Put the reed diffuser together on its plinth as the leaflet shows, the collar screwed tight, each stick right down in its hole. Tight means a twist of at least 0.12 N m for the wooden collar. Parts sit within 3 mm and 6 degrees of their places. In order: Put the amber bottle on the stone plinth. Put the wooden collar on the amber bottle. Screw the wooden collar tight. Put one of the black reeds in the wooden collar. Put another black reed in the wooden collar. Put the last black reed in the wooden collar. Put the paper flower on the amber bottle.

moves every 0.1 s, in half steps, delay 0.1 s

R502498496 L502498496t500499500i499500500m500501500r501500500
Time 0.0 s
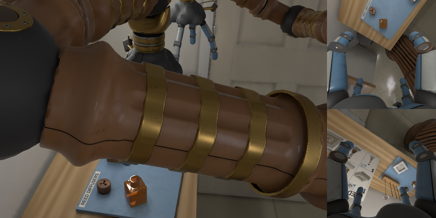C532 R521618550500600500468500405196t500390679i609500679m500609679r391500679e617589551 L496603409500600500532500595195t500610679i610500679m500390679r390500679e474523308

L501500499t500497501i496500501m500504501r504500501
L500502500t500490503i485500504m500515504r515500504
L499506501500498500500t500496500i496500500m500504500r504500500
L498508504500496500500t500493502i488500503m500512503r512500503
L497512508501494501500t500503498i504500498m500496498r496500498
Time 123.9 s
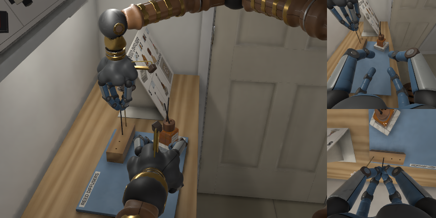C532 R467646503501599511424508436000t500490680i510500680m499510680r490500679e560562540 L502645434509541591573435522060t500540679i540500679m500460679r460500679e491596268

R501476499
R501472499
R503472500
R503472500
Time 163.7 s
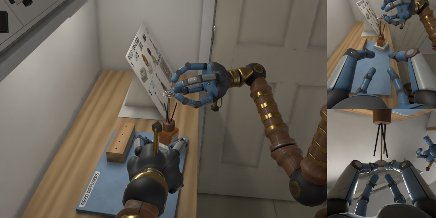C532 R515630503407500464526430433034t500473679i527500679m500527679r473500679e609671438 L502645434509541591573435522060t500540679i540500679m500460679r460500679e491595268

R513498505t500495500i505500500m500506500r495500500
R518496508t500497500i503500500m500503500r497500500
R524494511t500495500i506500500m500506500r494500500
R528494513t500497500i503500500m500503500r497500500
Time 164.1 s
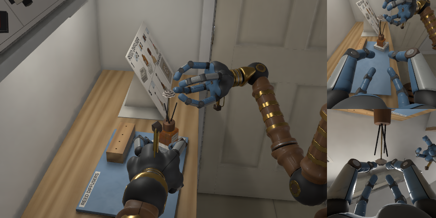C532 R517630504407500464526430433043t500469679i531500679m500531679r469500679e609671438 L502645434509541591573435522060t500540679i540500679m500460679r460500679e491595268

R531494513t500494500i506500500m500506500r494500500
R531494513t500497500i503500500m500503500r497500500e515502516
R532494514t500494500i507500500m500506500r494500500
R532492514t500498500i503500500m500503500r497500500
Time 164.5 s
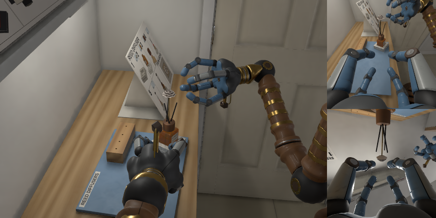C532 R524629507407500464526430433055t500463679i537500679m500537679r463500679e611672441 L502645434509541591573435522060t500540679i540500679m500460679r460500679e491595268

R532492517t500494500i507500500m500507500r493500500
R530492516t500497500i503500500m500503500r497500500
R532490517t500493500i507500500m500507500r493500500
R533488516t500497500i503500500m500503500r497500500
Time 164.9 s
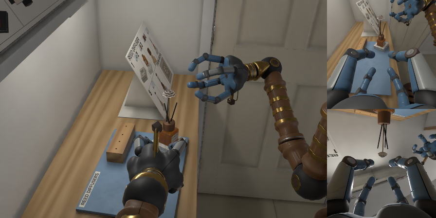C532 R531627511407500464525430433066t500457679i543500679m500543679r457500679e612672444 L502645434509541591573435522060t500540679i540500679m500460679r460500679e491595268

R533488519t500494500i506500500m500507500r493500500
R530490518t500498500i503500500m500503500r497500500
R528492516t500494500i507500500m500506500r494500500
R522492512t500497500i503500500m500503500r497500500
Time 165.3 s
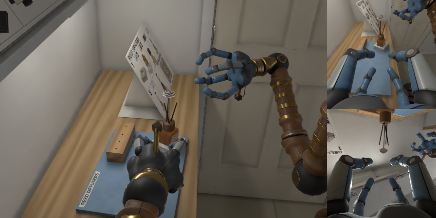C532 R537625515407501464526430433078t500452679i548500679m500549679r451500679e614672448 L502645434509541591573435522060t500540679i540500679m500460679r460500679e491595268

R514494509t500494500i507500500m500507500r494500500
R507496505m500505500r495500500
hold
R503498500
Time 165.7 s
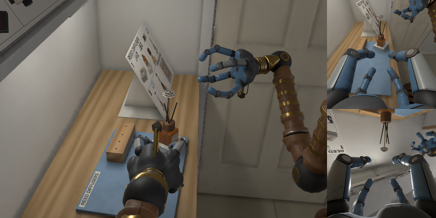C532 R540624517407500464526430433090t500446679i555500679m500555679r446500679e615672451 L502645434509541591573435522060t500540679i540500679m500460679r460500679e491595268

Rt500499500
hold
hold
hold
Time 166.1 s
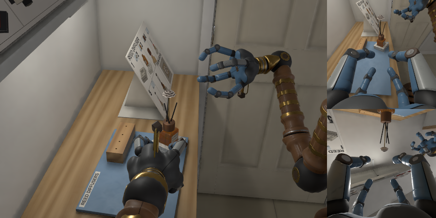C532 R540624517407500464526430433092t500444679i556500679m500556679r444500679e615672451 L502645434509541591573435522060t500540679i540500679m500460679r460500679e491595268

hold
hold
hold
hold
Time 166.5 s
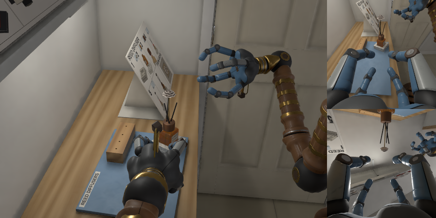C532 R540624517407500464526430433092t500444679i556500679m500556679r444500679e615672451 L502645434509541591573435522060t500540679i540500679m500460679r460500679e491595268

done
